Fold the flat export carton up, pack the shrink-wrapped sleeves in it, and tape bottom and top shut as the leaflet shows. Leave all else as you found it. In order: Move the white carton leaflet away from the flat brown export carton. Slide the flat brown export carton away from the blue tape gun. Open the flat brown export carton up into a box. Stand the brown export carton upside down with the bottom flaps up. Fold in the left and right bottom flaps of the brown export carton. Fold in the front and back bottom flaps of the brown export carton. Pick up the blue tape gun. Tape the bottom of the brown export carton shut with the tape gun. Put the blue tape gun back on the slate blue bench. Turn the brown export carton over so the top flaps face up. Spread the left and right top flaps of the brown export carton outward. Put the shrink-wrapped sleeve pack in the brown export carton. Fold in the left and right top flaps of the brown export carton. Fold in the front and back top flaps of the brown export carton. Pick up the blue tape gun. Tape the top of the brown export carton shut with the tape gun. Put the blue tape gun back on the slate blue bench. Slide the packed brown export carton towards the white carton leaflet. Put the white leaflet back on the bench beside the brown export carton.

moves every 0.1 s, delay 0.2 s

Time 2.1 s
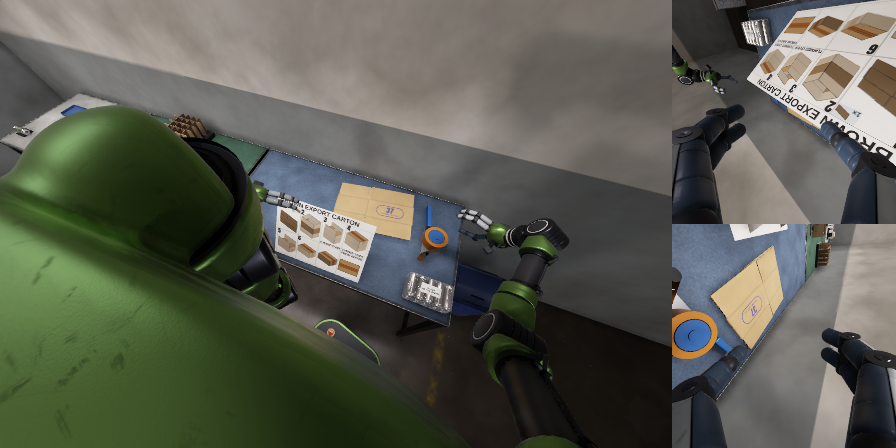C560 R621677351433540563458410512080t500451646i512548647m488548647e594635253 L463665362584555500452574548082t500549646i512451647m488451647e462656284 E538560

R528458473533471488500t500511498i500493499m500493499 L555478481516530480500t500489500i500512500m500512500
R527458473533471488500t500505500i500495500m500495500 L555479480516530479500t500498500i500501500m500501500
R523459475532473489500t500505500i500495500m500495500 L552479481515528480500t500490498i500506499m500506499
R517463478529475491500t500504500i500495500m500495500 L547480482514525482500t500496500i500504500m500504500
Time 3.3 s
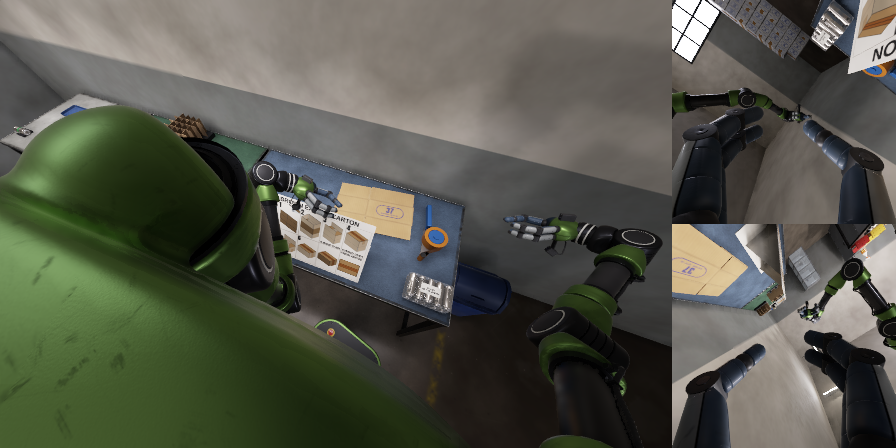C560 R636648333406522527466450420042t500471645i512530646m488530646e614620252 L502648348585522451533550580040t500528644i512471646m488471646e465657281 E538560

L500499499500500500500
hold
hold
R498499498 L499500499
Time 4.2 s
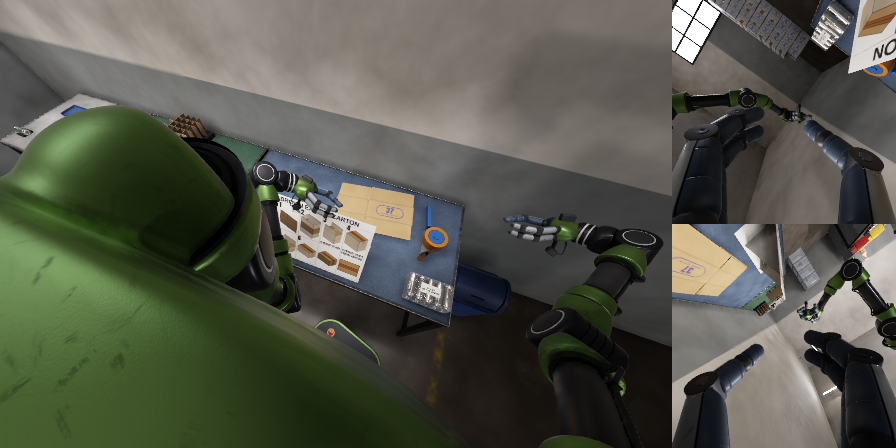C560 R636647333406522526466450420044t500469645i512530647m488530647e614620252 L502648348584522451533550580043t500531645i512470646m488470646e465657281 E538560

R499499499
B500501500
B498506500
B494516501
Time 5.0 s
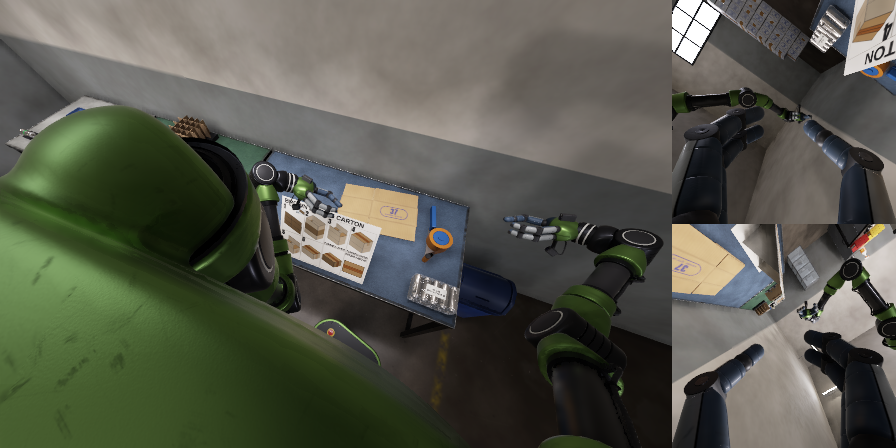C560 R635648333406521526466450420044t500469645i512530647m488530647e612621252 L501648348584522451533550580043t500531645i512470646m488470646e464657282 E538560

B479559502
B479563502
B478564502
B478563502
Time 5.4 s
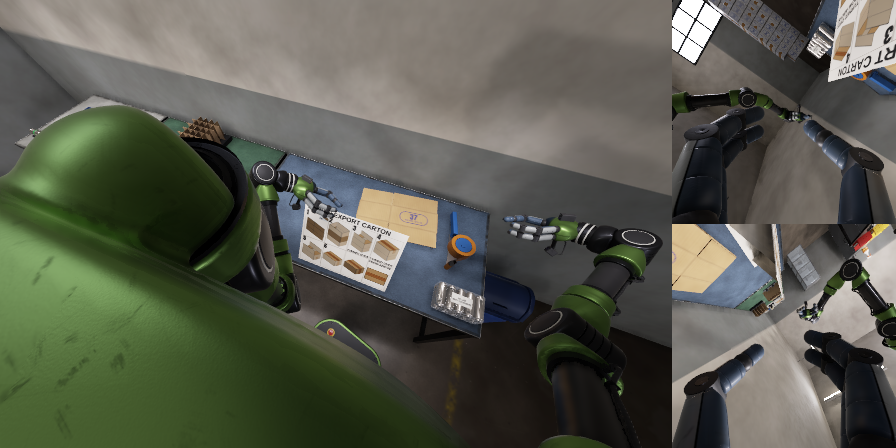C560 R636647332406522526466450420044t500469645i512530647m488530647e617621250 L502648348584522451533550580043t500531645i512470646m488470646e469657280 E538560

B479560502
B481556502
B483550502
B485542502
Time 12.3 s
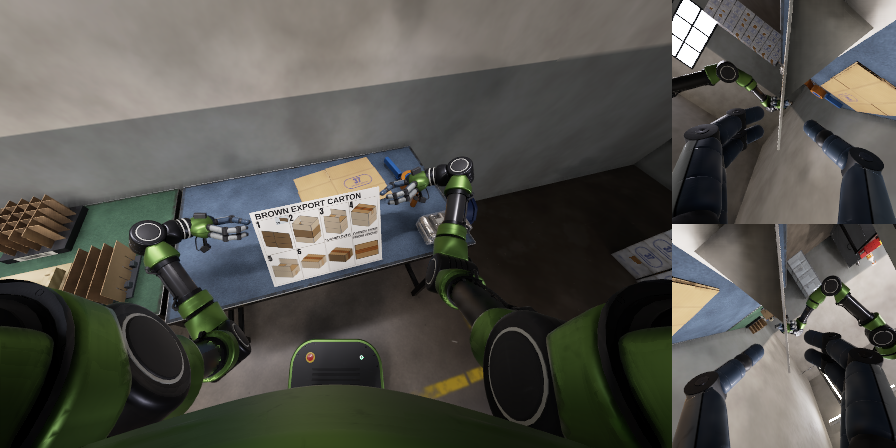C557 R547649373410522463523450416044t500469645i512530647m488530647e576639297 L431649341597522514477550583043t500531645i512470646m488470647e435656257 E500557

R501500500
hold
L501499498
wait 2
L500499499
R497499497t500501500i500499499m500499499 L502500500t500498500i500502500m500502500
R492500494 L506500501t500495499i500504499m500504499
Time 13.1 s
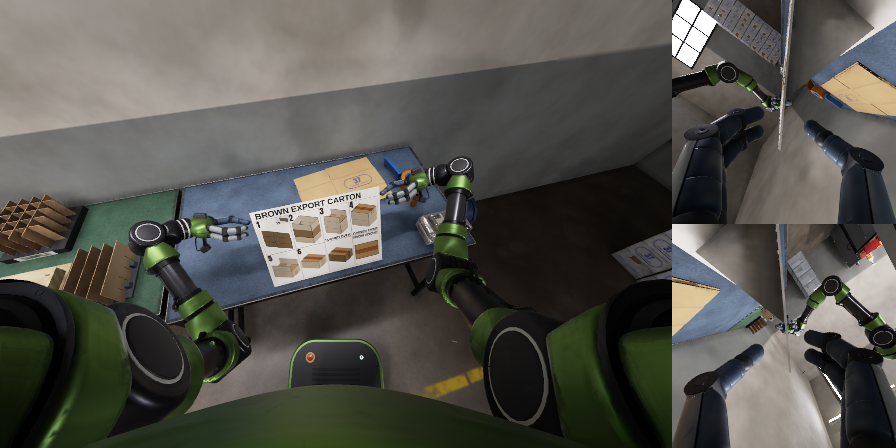C557 R547649373410522463523450416044t500469645i512530647m488530647e576638297 L432649341597522514477550583043t500531645i512470646m488470647e435656257 E500557

R484501491i500498500m500498500 L515502502t500499500i500501500m500501500
R475504488t500508498i500493499m500493499 L525503503t500493499i500505499m500505499
R472505487t500501500i500499500m500499500 L529505502t500498501i500502501m500502501
R474505488t500508499i500495499m500495499 L527504502t500495499i500504499m500504499
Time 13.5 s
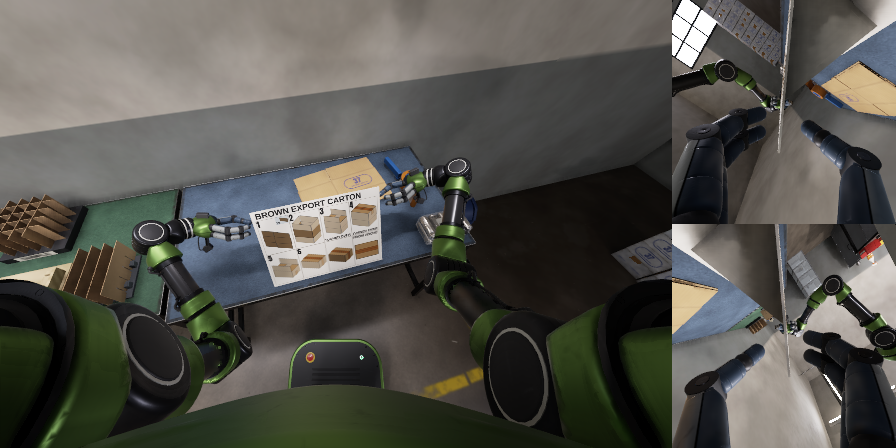C557 R544649372410522463523450416041t500470645i512528646m488528646e575640296 L434649342597522514477550583038t500528645i512473646m488473646e436656257 E500557

R481503491t500500501i500500501m500500501 L519503501t500501501i500500501m500500501
R489501494t500505499i500495499m500495499
Rt500498501i500501501m500501501
Lt500501500
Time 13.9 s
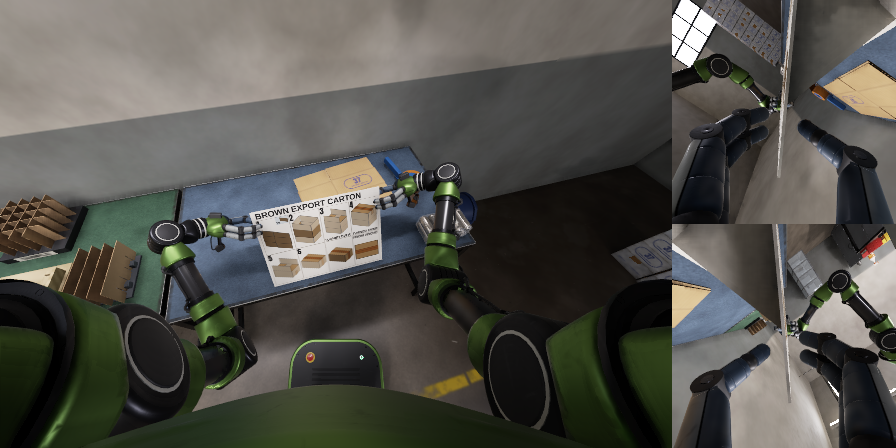C557 R537651369410522463523450416032t500476645i512525646m488525646e571643292 L442651343597522514477550583032t500525645i512475646m488475646e440657254 E500557

Rt500503501i500496501m500496501 Lt500495500i500506500m500506500
Ri500495500m500495500
Rt500505500i500494500m500494500 Lt500495500i500506500m500506500
Rt500505500i500494500m500494500 Lt500495500i500506500m500506500
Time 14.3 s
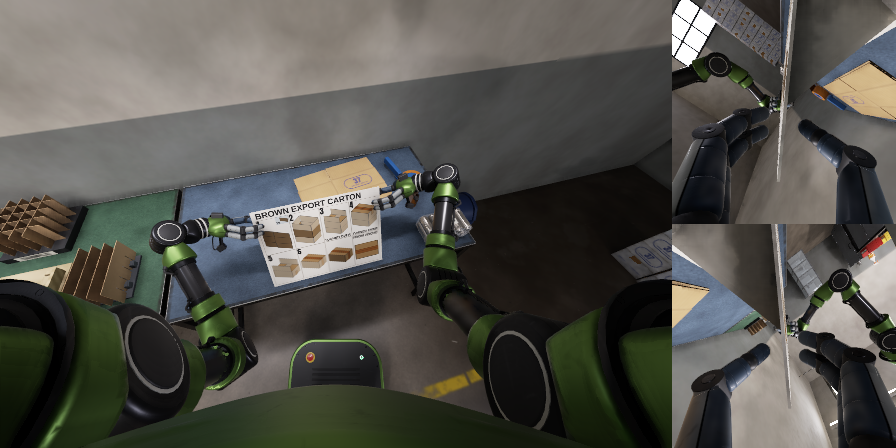C557 R536651368410522463523450416029t500477645i512523647m488523647e570644291 L443651343597522514477550583029t500523646i512477647m488477647e440657254 E500557

Rt500505500i500494500m500494500 Lt500495500i500506500m500506500
Rt500505500i500494500m500494500 Lt500495500i500506500m500506500
Rt500505500i500494500m500494500 Lt500495500i500506500m500506500
Rt500505500i500494500m500494500 Lt500495500i500506500m500506500
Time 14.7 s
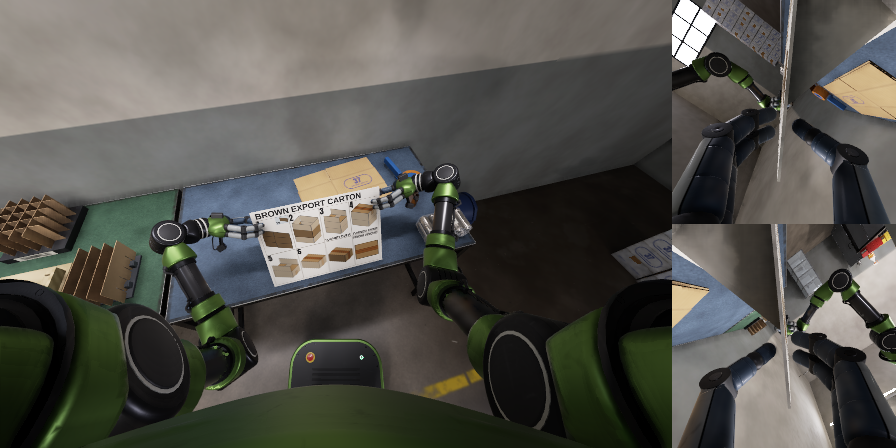C557 R536651368410522463523450416014t500484645i512515647m488515647e570644291 L443651343597522514477550583014t500516646i512485647m488485647e440657254 E500557

Rt500505500i500494500m500494500 Lt500495500i500506500m500506500
Rt500505500i500494500m500494500 Lt500495500i500506500m500506500
Rt500505500i500499499m500494499 Lt500495500i500506499m500506499
Rt500505500i500500499m500499499 Li500502499m500502499
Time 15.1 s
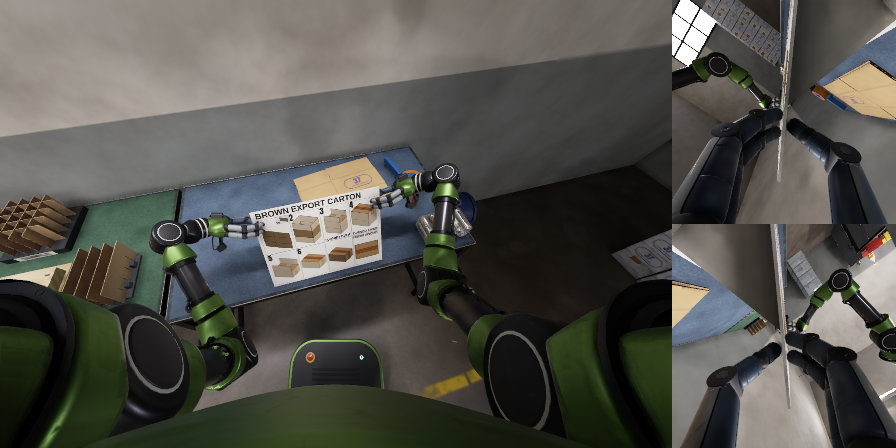C557 R536651368410522463523450416002t500490646i512508647m488508647e570644291 L443651343597522514477550583002t500510646i512491647m488491647e440657254 E500557

Rt500508496i500492496m500493496 Lt500492496i500508496m500508496
Rt500515491i500485494m500486493 Lt500484491i500514493m500514493
Rt500521487i500480491m500480490 Lt500478487i500519490m500519490
Rt500520488 L500500499t500480488
Lt500480488i500519491m500519491
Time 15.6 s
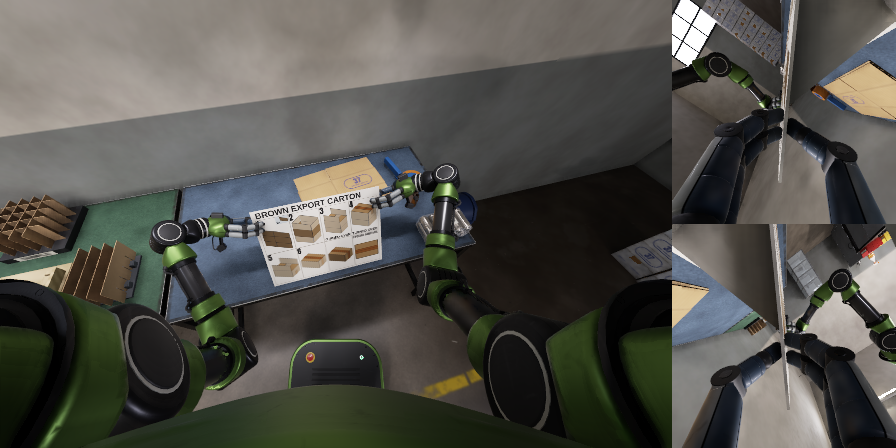C557 R536651368410522462523450416000t500492645i512506646m488506646e570644291 L443651343597522514477550584000t500507645i512493647m488493647e440657254 E500557

hold
Rm500482491
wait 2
R502497497 L500498496
R502495494 L501495493
R502492494 L501492493
R501489496 L500489495
R497487500 L496487500
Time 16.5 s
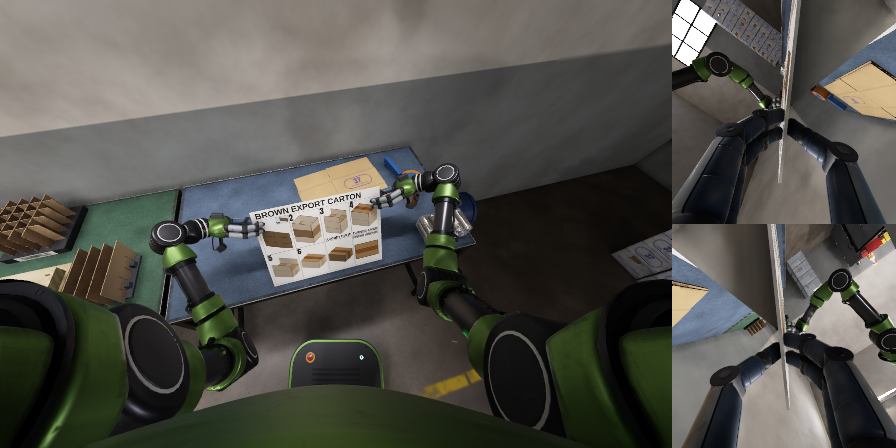C557 R536650367410522462523450416000t500492645i512506646m488506646e570644290 L443650342597522514477550583000t500508645i512494647m488494647e441657253 E500557

R492486506i500484492 L490487506
R484489512 L483490513
R477492518 L476493518
R470494522 L469495523
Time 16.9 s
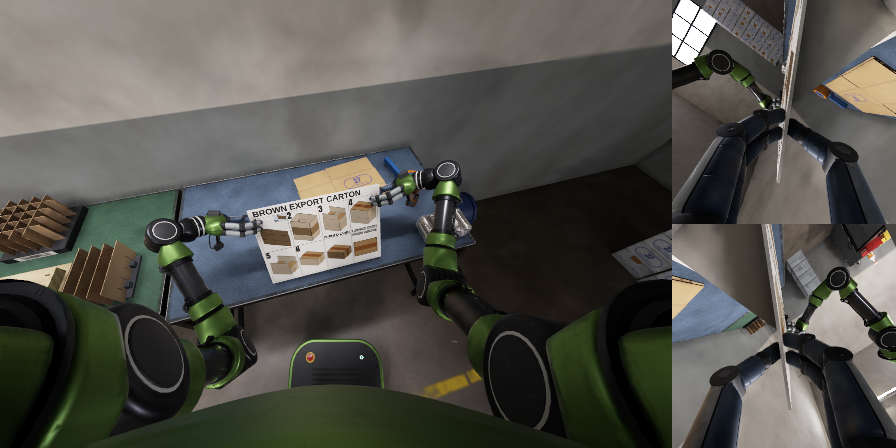C557 R534647368410522462523450416000t500492645i512506646m488507646e570644291 L441647343597522514477550584000t500508645i512495646m488494647e440657254 E500557

R466494525 L465495526
R465494525 L465495526500500500500
R468495524 L467495524
R473496521 L473496520
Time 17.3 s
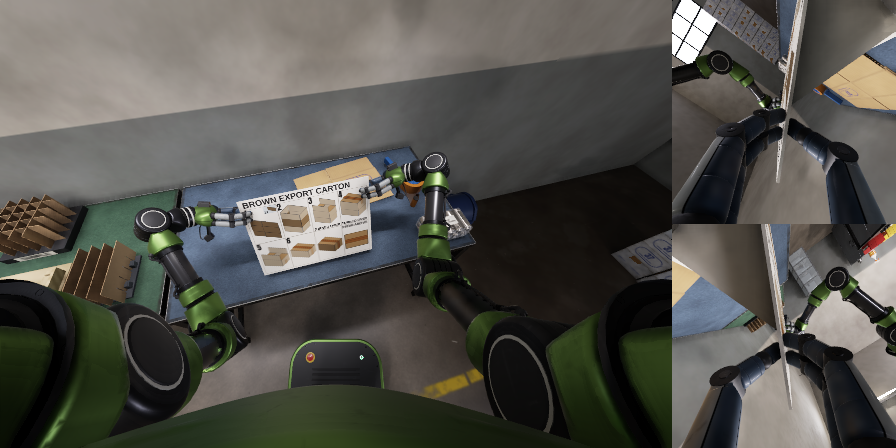C557 R524645376410522462523450416000t500492645i512506646m488507646e567639298 L431645351597521513477550584000t500508645i512495646m488494647e431653265 E500557

R478497518 L478497516
R484498513 L483497512
R488498508 L488497508
R493498504 L493497505
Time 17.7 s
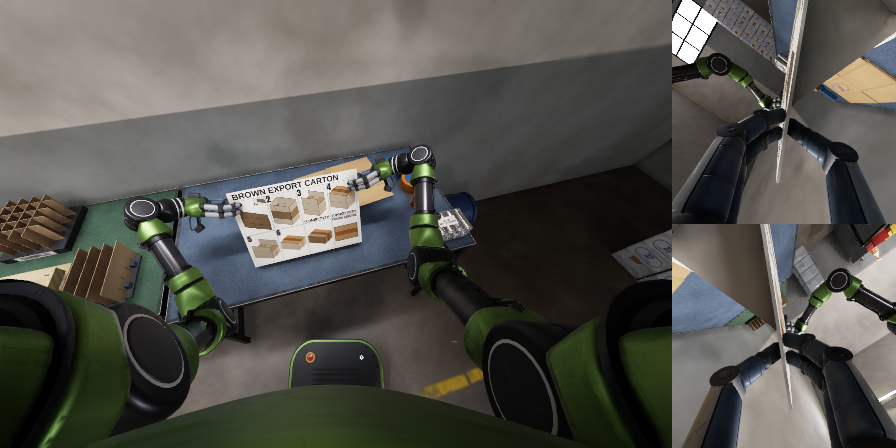C557 R516644382410522462523450416000t500492645i512506646m488507646e564636302 L423644357597521513478550584000t500508645i512495646m488494647e426651270 E500557

hold
hold
Li500516491
hold
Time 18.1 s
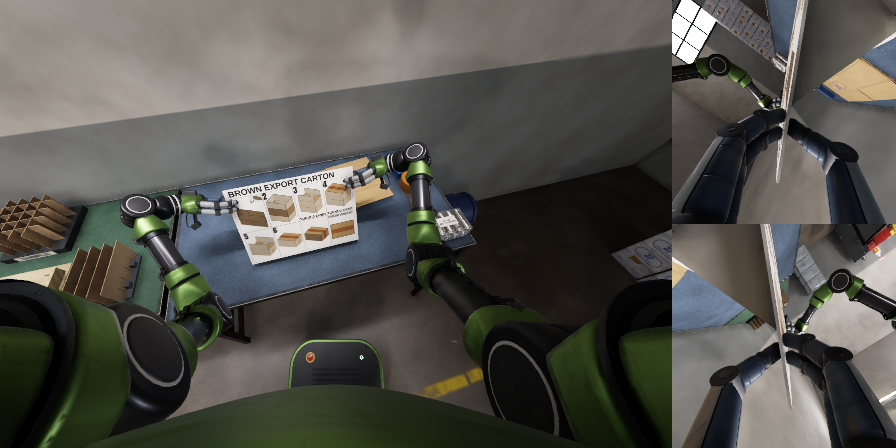C557 R514644384410522462523450416000t500492645i512506646m488507646e563635304 L421644359597521513477550584000t500508645i512495646m488494647e423649273 E500557

hold
hold
hold
hold
R502499498
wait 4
B505504503
B513512507
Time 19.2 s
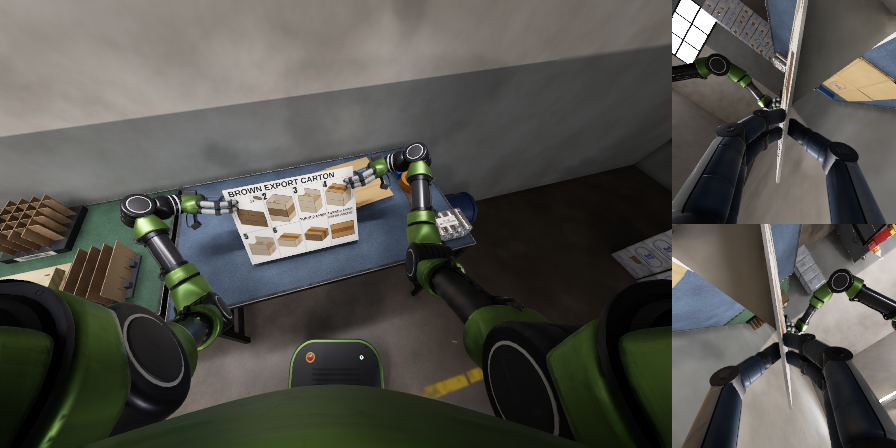C557 R514644383410522462523450416000t500492645i512506646m488507646e563635304 L421644359597521513477550584000t500508645i512495646m488494647e423649273 E500557

L499500500 B523521512
B531529516
B539536520
B544541523
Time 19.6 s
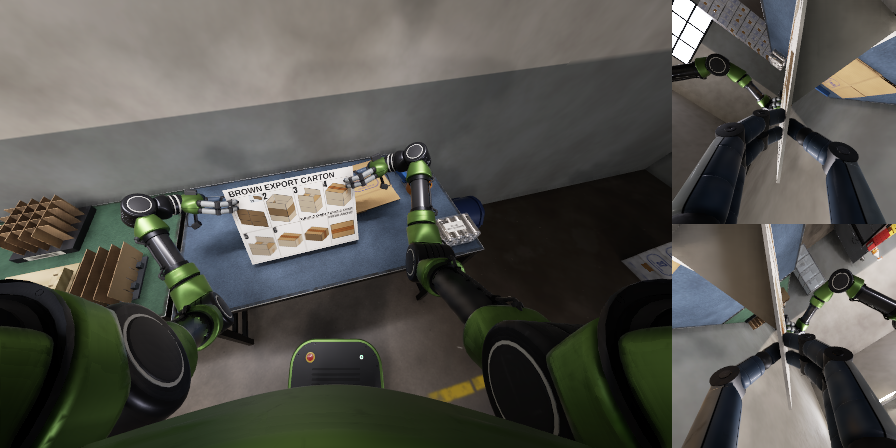C557 R513643385410522463523451416000t500492645i512506646m488507646e561635306 L420644360597522514477550584000t500508645i512495646m488494647e422649274 E500557

B546543525
L500498497 B547544526
R501497497 B546544525
Rt500521488i500485493 B544541523
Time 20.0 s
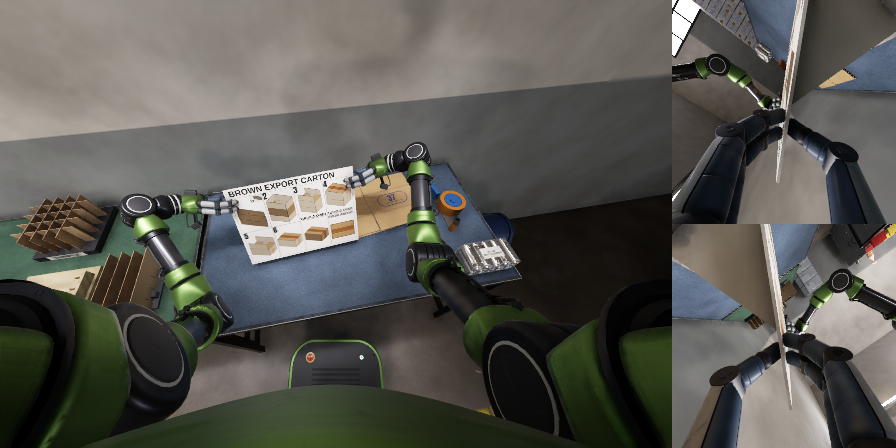C558 R514644383410522462523450416000t500492645i512506646m488507646e566635300 L421644359597521513477550584000t500508645i512495646m488494647e426649270 E500557

B539536521
B532530518
B524523513
R504497496500501500500 B515514508
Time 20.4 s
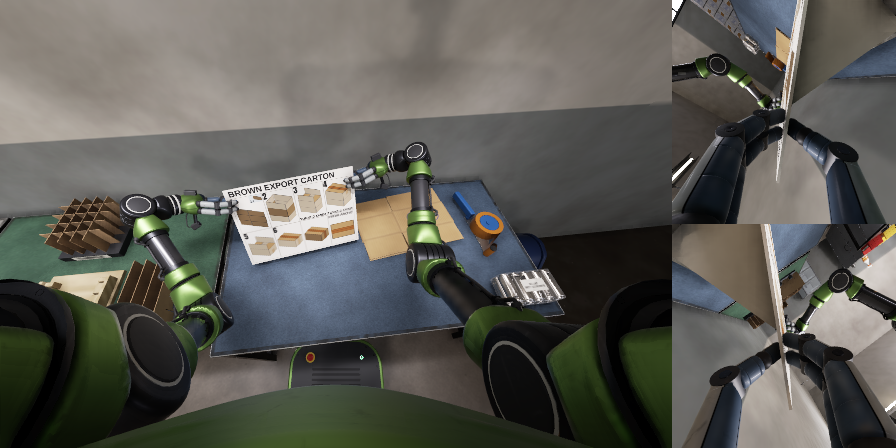C558 R514644383410522462523450416000t500492645i512506646m488507646e566635301 L421644358597521513477550584000t500508645i512495646m488494647e426649270 E500557

hold
hold
Li500516493m500519490
hold
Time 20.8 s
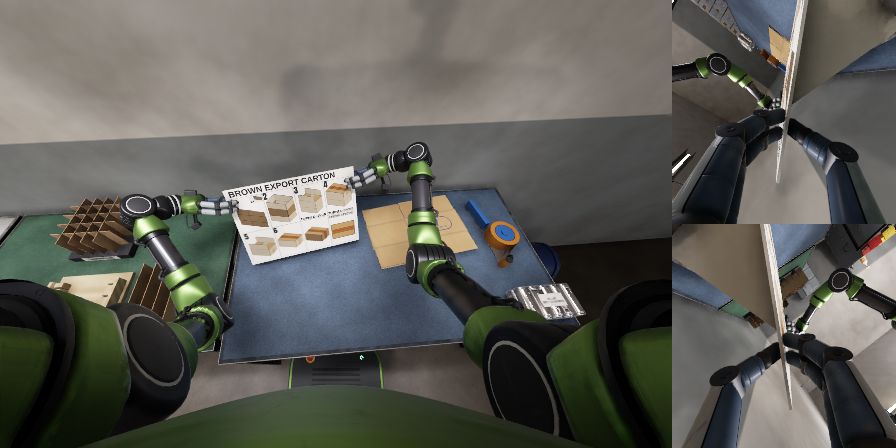C558 R515643383410522463522450416000t500492645i512506646m488507646e564635302 L422644358597521513478550584000t500508645i512495646m488494647e425649271 E500557

R498501501
hold
hold
hold
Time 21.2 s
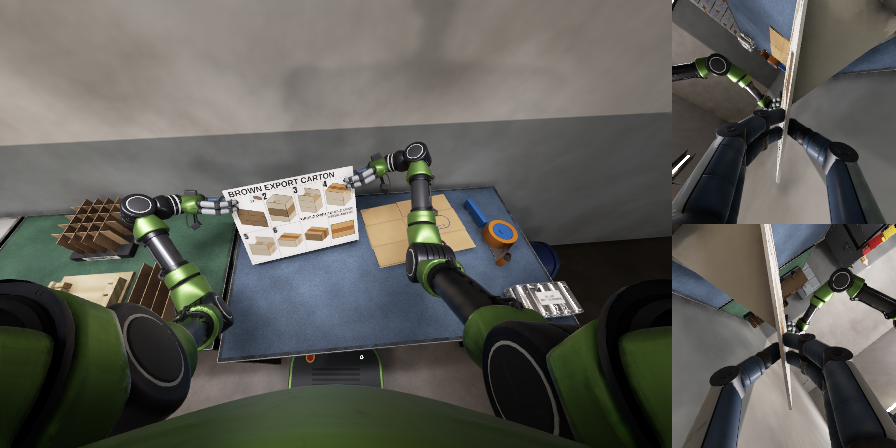C557 R514644384410522463522450416000t500492645i512506646m488507646e563635304 L421644359597522513477550584000t500508645i512495647m488494647e423649273 E500557

hold
hold
hold
hold
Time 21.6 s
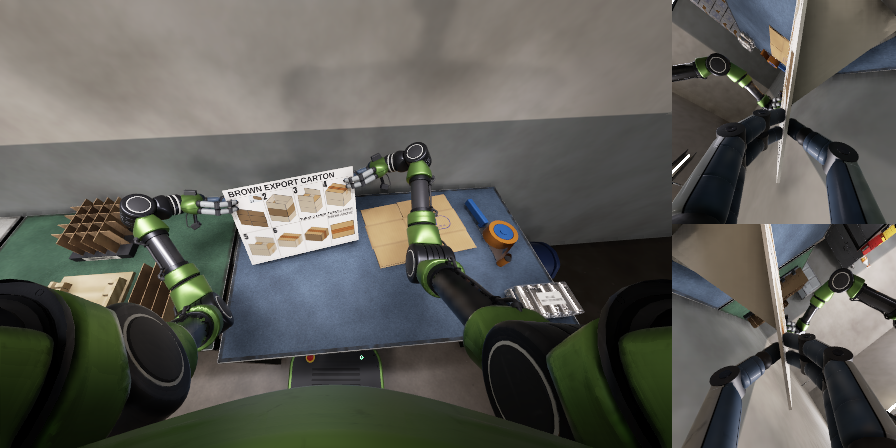C557 R514643384410522463522450416000t500492645i512506646m488507646e563635304 L421644359597522513477550584000t500508645i512495647m488494647e423649273 E500557

hold
R500499499 L500499499
R497499500 L497498502
R492499502 L492498506
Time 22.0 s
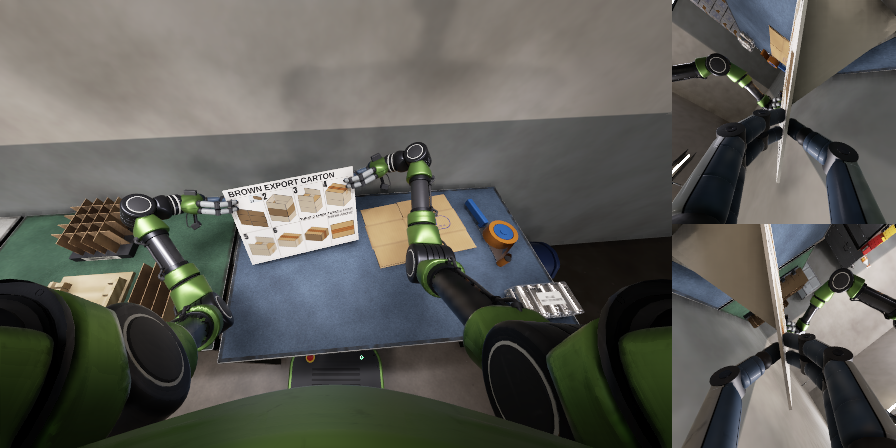C557 R514644384410522463522450416000t500492645i512506646m488507646e563635304 L421644359597522513477550584000t500508645i512495647m488494647e423649273 E500557

R486499506 L485498510
R481498509 L480499512
R475499513 L474499515500500500500
R471500515 L469500517
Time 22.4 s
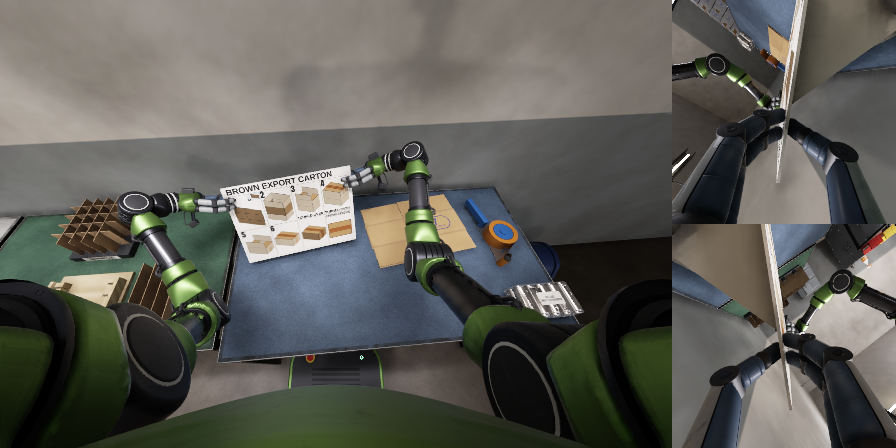C557 R511644385410522463522450416000t500492645i512506646m488507646e562634305 L418644361597521513477550584000t500508645i512495647m488494647e421648275 E500557

R470504516 L469504517
R473509515 L472509515
R482514511501501500500 L481514510
R491517505 L490516505
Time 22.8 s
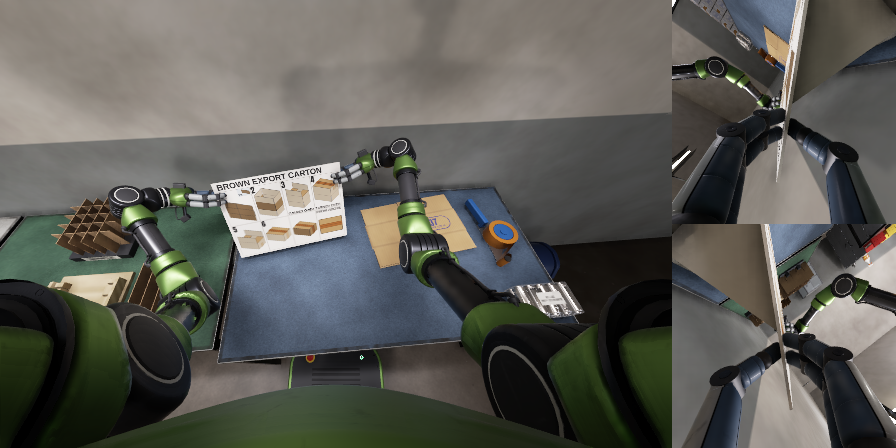C557 R502644390410522463523450416000t500492645i512506646m488507646e558630309 L408645367597521513478550584000t500508645i512495647m488494647e415643280 E500557

R498515501 L497515501
R501512499 L501511499
hold
hold
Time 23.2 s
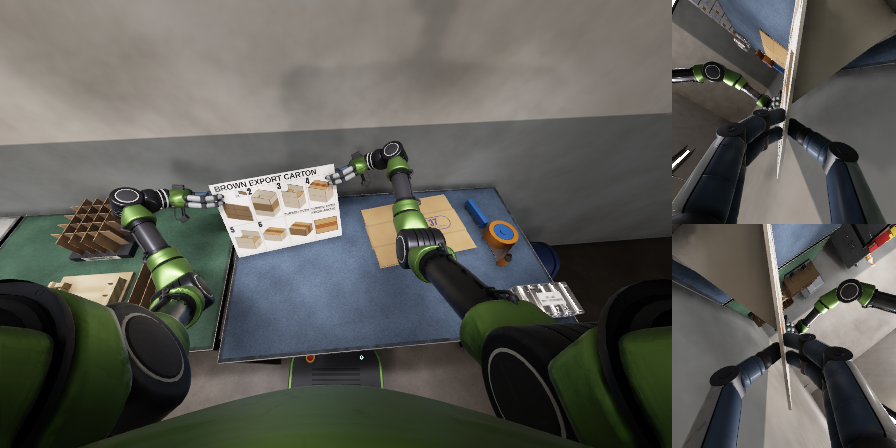C557 R498650392410522463522450416000t500492645i512506646m488506646e556628311 L405650369597521513478550584000t500508645i512494647m488494647e412640283 E500557

Li500517491
L501501499
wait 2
R501500499t500511495i500492497m500491496 Lt500489495i500509496m500510496
Rt500499500i500499500m500499500 Lt500501500i500501500m500501500
Rt500498500i500501500m500501500 Lt500502500i500499500m500499500
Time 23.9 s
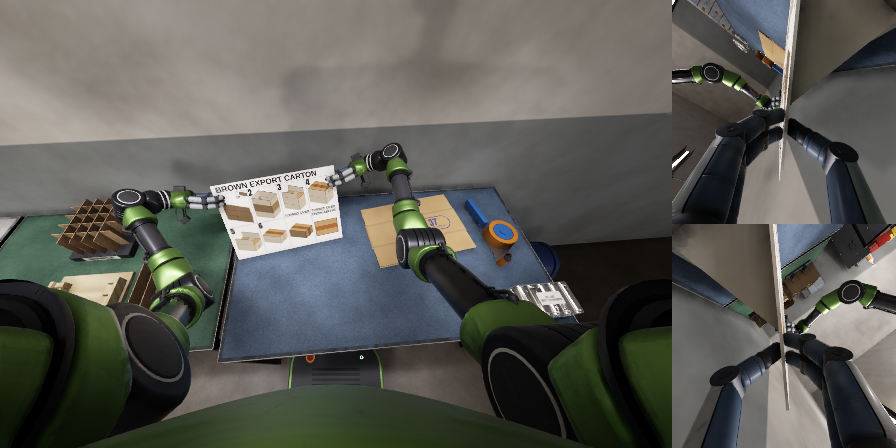C557 R498651393410522463522451416000t500491645i512507647m488507647e556628312 L405651369597521513478550584000t500509645i512493647m488493647e412640283 E500557

Rt500498500i500502500m500502500 L501501499t500502500i500498500m500498500
Rt500497499i500503499m500504499 Lt500503499i500497499m500497499
Rt500492500i500509499m500509499 Lt500508500i500491499m500491499
Rt500484501i500519499m500517500 Lt500516501i500481499m500481499
Ri500515500 Lt500513501i500484500m500484500
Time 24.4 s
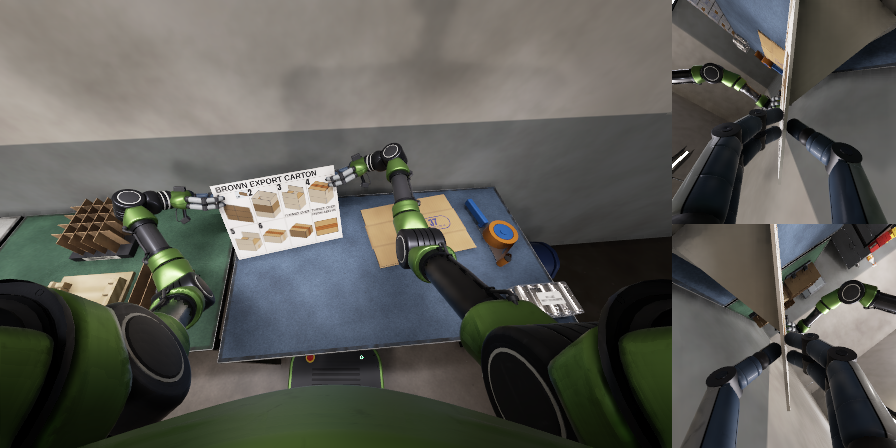C557 R498651393410522463522450416005t500488644i512510647m488510646e556628311 L405651369597521513477550584005t500512644i512490647m488490647e412640283 E500557

Li500490500m500491500
Lt500503500i500497500
Rm500501500
hold
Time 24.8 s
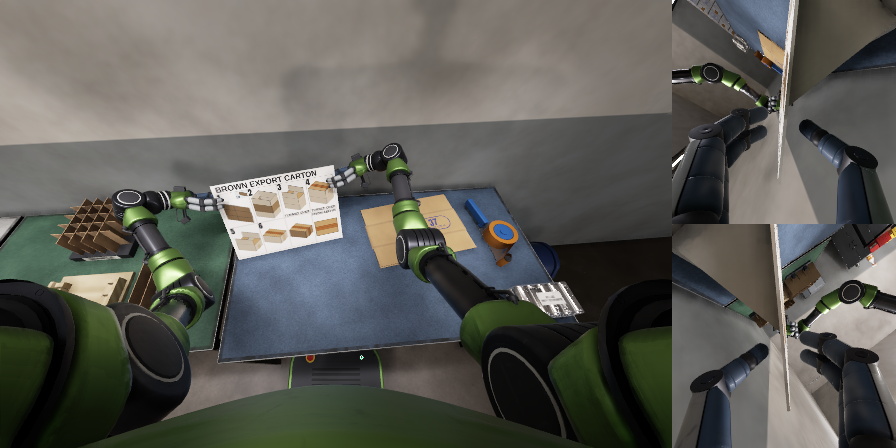C557 R498651392410522464522451416036t500473646i512526646m488526647e556628311 L405651369597521513477550584036t500527645i512474646m488474646e412640283 E500557

R504498500t500499500i500501500m500501500 L498498498t500501500i500499500m500499500
R508497502 L492497498
R517495505t500497500i500502500m500502500 L484495496t500503500i500498500m500497500
R525493508m500502500 L476493495
R531492510t500497500i500503500m500503500 L471492494t500503500i500497500m500497500
R532491511 L469492494
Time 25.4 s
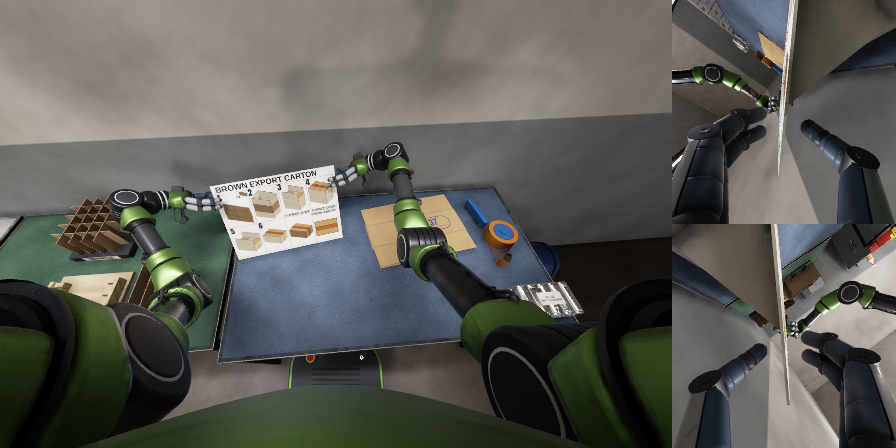C557 R501650394410522464522450416039t500471646i512527646m488527647e558626313 L401651368597521513477550584039t500529646i512472646m488472646e409639283 E500557

R526493508 L474493496
R517494504 L484495497
hold
R503498499
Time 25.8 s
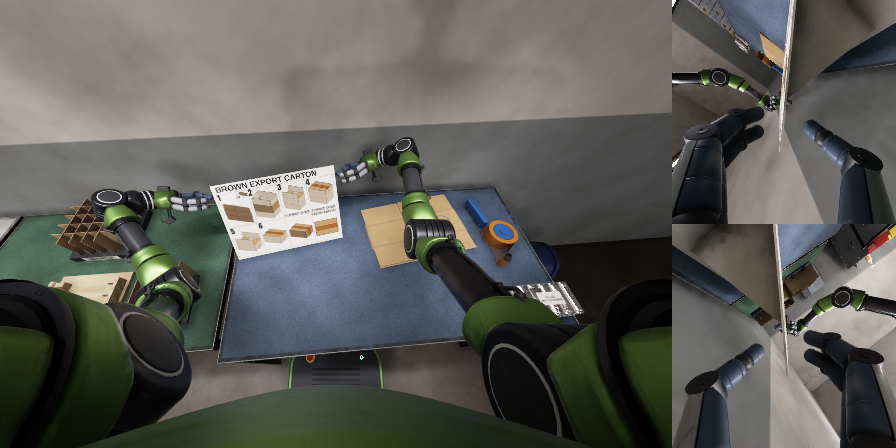C557 R509648397410522464522451416043t500469646i512530646m488530647e561623316 L393649367597521513477550584043t500531646i512470646m488470646e405635284 E500557

hold
hold
R508503497497504500500 L496500494498499499500
R517507495494509501500 L493502489495497498500
